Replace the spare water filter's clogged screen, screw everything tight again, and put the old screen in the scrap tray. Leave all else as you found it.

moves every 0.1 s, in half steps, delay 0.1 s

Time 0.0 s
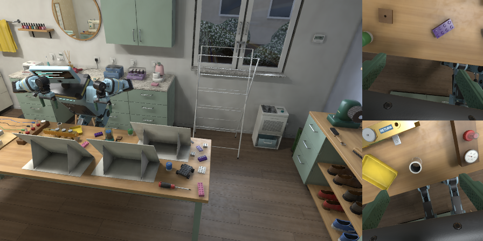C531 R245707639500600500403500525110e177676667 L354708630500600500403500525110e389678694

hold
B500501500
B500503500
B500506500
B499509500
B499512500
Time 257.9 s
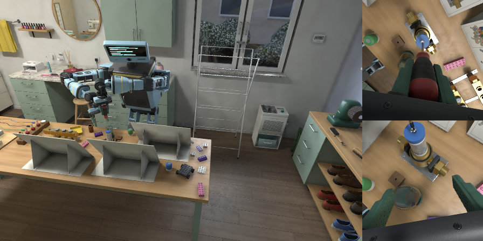C531 R355722608538582457425500434090e273660676 L371689588500600499421500438029e443642615

hold
hold
L500502500
L500506500
L500508500
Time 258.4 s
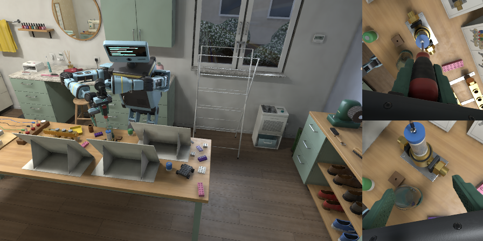C531 R355722608538582457425500434090e273660676 L371689588500600500421500438029e443642615

L500508500
L500506500
L500506498500502500500
L500506498500512500500
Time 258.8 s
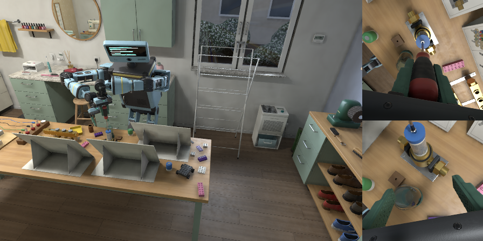C531 R355722608538582457425500434090e273660676 L371690588500600500421500439029e443643615

L500506500500524500500
L500506500500542500500
L500506500500560500500e504502499
L502506500500582500500
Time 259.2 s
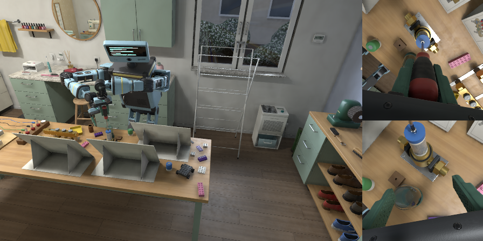C531 R355722608538582457425500434090e273660676 L371690588500600500407500464029e443644615

L502506500500600500500
L502506500500608500500
L502506500500608500500e505506497
L502506500500608500500
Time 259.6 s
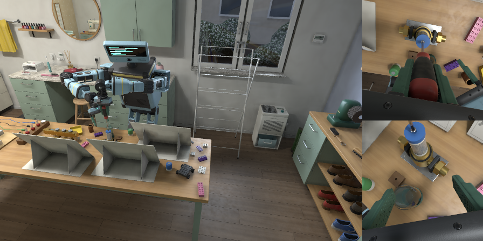C531 R355722608538582457425500434090e273660676 L372690588500600500404500529029e444645614

L502506500500608500500
L502506500500608500500e504508497
L502506498502610500500
L502504500500610500500
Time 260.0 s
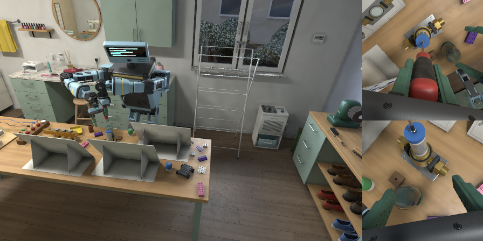C531 R355722608538582457425500434090e273661676 L372690588500600499462501593029e444647613

L500504500500608500500e500508498
L500504498502608500500
L500504498502610500500
L500504498502608500500e500506498
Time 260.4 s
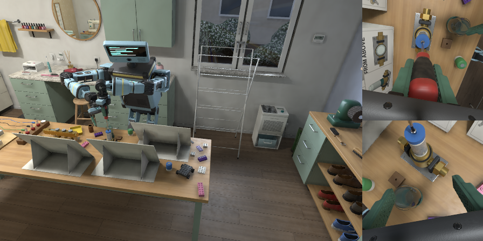C531 R355722608538582457425500434090e273660676 L372690588500600499531501595029e444648613

L500504498502608500500
L500504498502608500500
L500504502500608500500e498504498
L500504502500608500500
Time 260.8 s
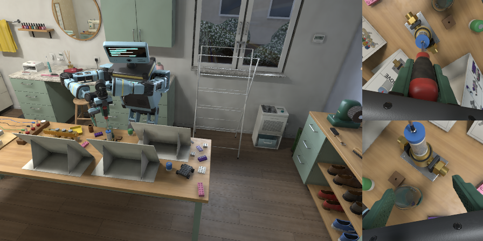C531 R355722608538582457425500434090e273661676 L372690587500600499594501535029e444649613

L500504498502608500500
L498504500502606498500e492506500
L496504499502606498500
L496504501502596498500
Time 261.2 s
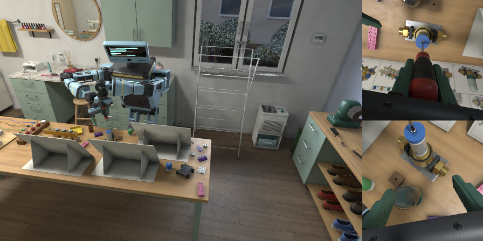C531 R355722608538582457425500434090e273660676 L372690587500600499594500466029e444650613

L500504500502580500500e500502500
L500504502500560500500
L500504502500542500500
L500504502500522500500
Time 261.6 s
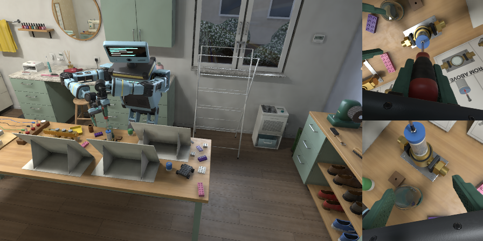C531 R355722608538582457425500434090e273661676 L372690587500600499564500423029e443650613

L500504498502508500500
hold
hold
L502500500500496500500
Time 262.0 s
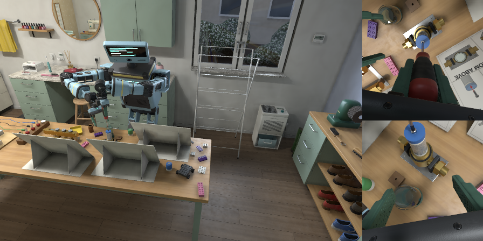C531 R355722608538582457425500434090e273660676 L372690587500600500558500418029e443651613

L502498500500494500500
L502492500
L498488500500494498500
L498492500500476498500
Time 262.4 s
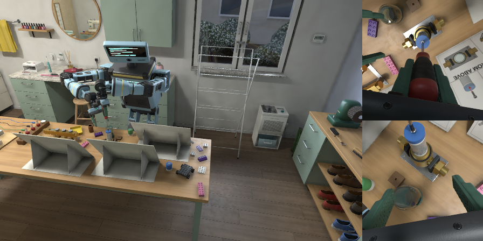C531 R355722608538582457425500434090e273661676 L372690587500600500560500420029e443651613

L500498500500452500500
L502500498500426500500e506494501
L504500499500406500500
L502498502500396500500
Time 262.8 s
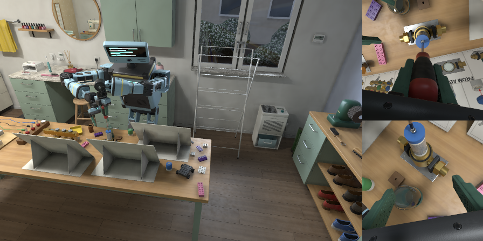C531 R355722608538582457425500434090e273661676 L372689587500600500587500452029e443649613

L501496504498394500500
L502500502500394500500e504494501
L500502502500396500500
L500498502500394500500
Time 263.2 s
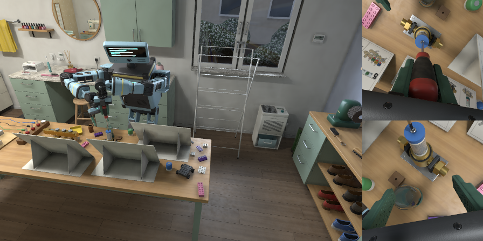C531 R355722608538582457425500434090e273661676 L372689587500600499596500527029e443649613

L501502504500394500500e504494501
L502500502500394502500
L500498500500394500500
L498500502500394500500e498492502
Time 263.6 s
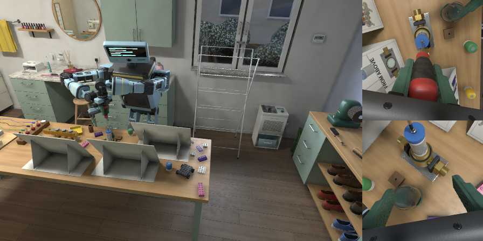C531 R355722608538582457425500434090e273661676 L372689588500600499548501588029e444648613

L498500502500396500500
L502498502500394502500
L502500502500394502500e502492500
R500500500 L498498500500394500500
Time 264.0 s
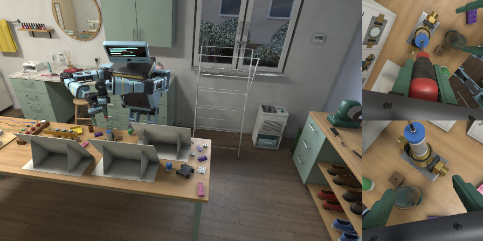C531 R355722608538582457425500434090e273660676 L372689588500600500464500593029e445646614

L496498501500394500500
L496502501500394500500e496492503
L496502501500394500500
L500498500500396502500
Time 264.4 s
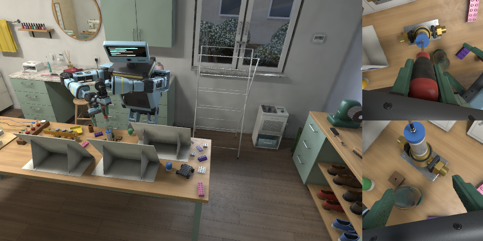C531 R355722608538582457425500434090e273660676 L372689588500600500413501549029e444645614

L500498500500394502500e500490502
L498500498500394500500
L498500498500398500500
L498504498500414500500e498494502
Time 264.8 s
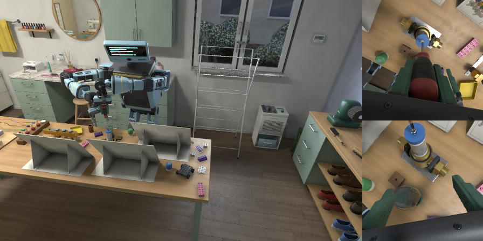C531 R355722608538582457425500434090e273660676 L371689588500600500404500473029e443643615

L499498496500436500500
L500498500500466500500
hold
hold
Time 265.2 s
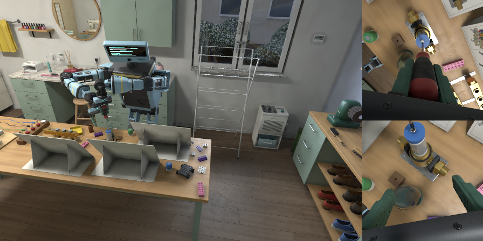C531 R355722608538582457425500434090e273660676 L371689588500600500421500438029e443642615

L500500500500500500500
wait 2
L500502500
L500506500
L500508500
L500508500
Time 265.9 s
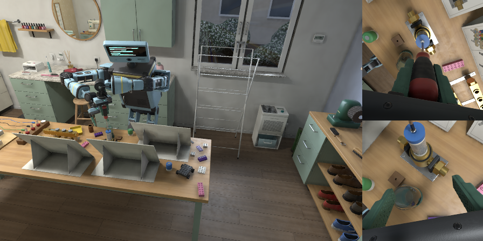C531 R355722608538582457425500434090e273660676 L371690588500600500421500438029e443642615

L500506500
L500506500
L498506500500510500500
L500506500500524500500
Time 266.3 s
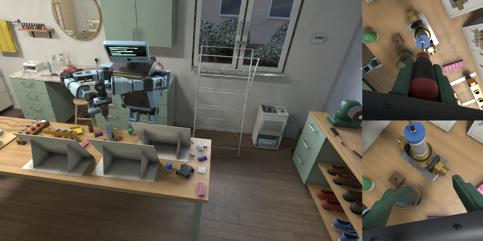C531 R355722608538582457425500434090e273660676 L371690588500600500421500439029e443643615

L500506500500544500500
L502506502500562502500e505504495
L500506502500582500500
L500506502500600500500
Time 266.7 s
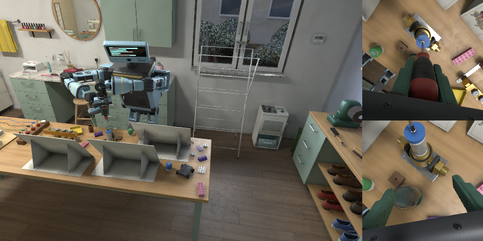C531 R355723608538582457425501434090e273661676 L372691588500600500402500480029e444644614

L500506500500608500500e502510498
L500504498502610500500
L500504498502608500500
L502504500500608502500e505510495
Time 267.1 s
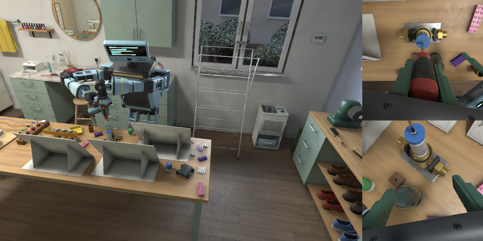C531 R355722608538582457425500434090e273660676 L372691588501600500412501548029e444645614

L502504500500608502500
L502504500500608502500
L500504500500608500500e504506497
L500504500500608500500
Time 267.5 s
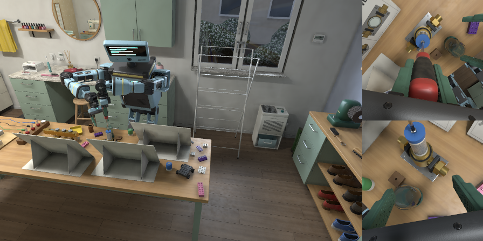C531 R355722608538582457425500434090e273660676 L372691588500600499472501596029e444647614

L498504498502608500500
L498504498502608500500e500508500
L498504498502608500500
L500504498502608502500
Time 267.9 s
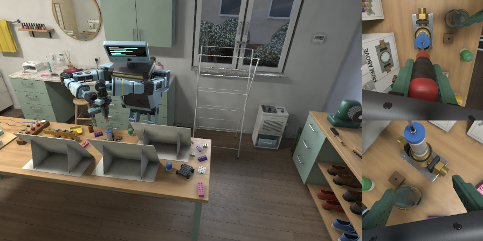C531 R355722608538582457425500434090e273660676 L372691588501600499549501587029e444648613

L500504498502610502500e502506498
L498504500500608500500
L498504500500608500500
L498504500500608500500
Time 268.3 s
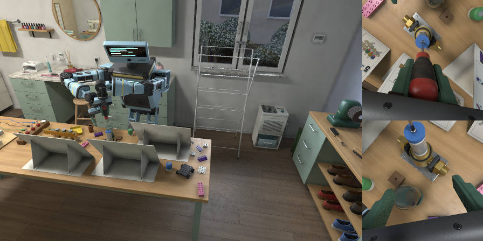C531 R355722608538582457425500434090e273661676 L372691587500600499597500526029e444649613

L498504498502608500500e498504500
L498504502500606500500
L498504502500594500500
L500504502500582500500
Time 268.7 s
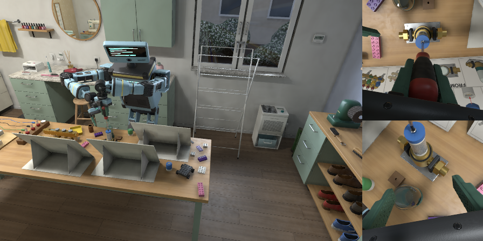C531 R355722608538582457425500434090e273661676 L372691587500600499583500444029e443651613

L500506500502562500500e498500500
L500506500502542500500
L498506502500522498500
L498506502500508498500
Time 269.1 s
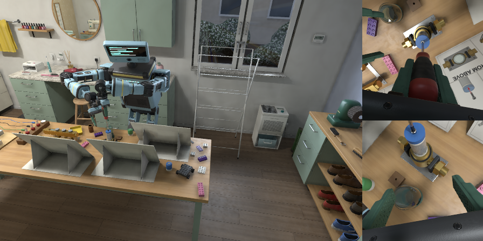C531 R355722608538582457425500434090e273660676 L372691587499600499559500420029e443650613

hold
hold
L500502500502498500500
L500498500502496500500
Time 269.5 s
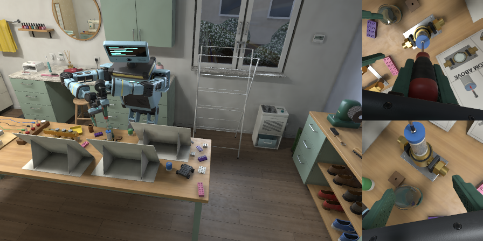C531 R355722608538582457425500434090e273660676 L371691587500600499559499419029e443650613

L500492500
L500488502500494500500
L500492500500476500500
L502498500500452500500
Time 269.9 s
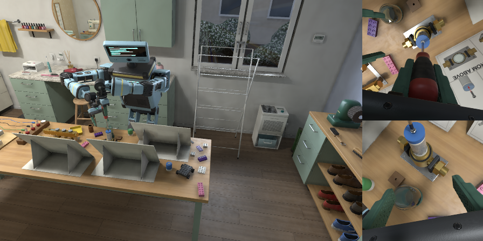C531 R355722608538582457425500434090e273660676 L371689588500600500562500422029e442650613

L502500500500426500500
L502500500500406500500e506494501
L502500500500398500500
L502498500500394500500
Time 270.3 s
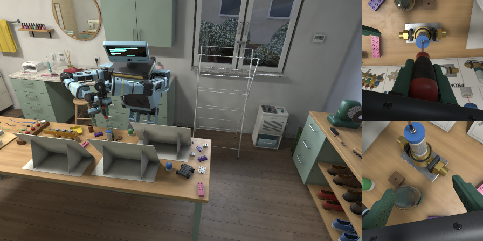C531 R355722608538582457425500434090e273660676 L372689587500600500595500469029e443649613

L500498500500394500500e505492503
L500500500500394500500
L502498502500394500500
L501500504500394500500
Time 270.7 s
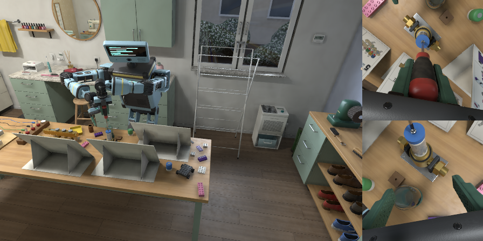C531 R355722608538582457425500434090e273660676 L372689587500600500584500554029e443648613

L500500502500394500500e504492501
L500500502500394500500
L500500502500394500500
L498498502500394500500e503490504
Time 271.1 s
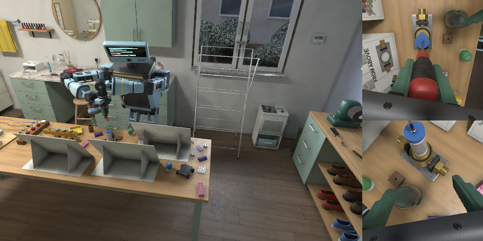C531 R355722608538582457425500434090e273661676 L372689588500600500521500598029e444647613

L498500502500394500500
L498498502500394500500
L498500502500396500500
L502500500500394502500e504490501
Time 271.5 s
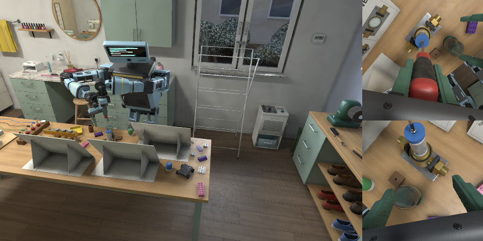C531 R355722608538582457425500434090e273660676 L372689588501600500454500589029e444646614

L500500500500394502500
L496500501500394500500
L498502500500394500500e494492501
L498500498500396500500
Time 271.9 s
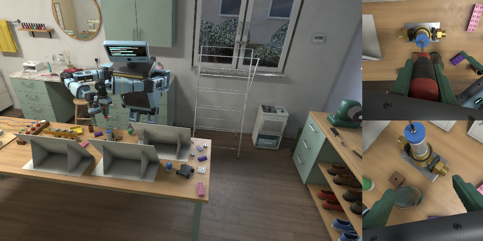C531 R355722608538582457425500434090e273660676 L371689588500600500405500531029e443644614

L500498498500394502500
L498500498500396500500e497488505
L500500498500414500500
L498498500500438500500
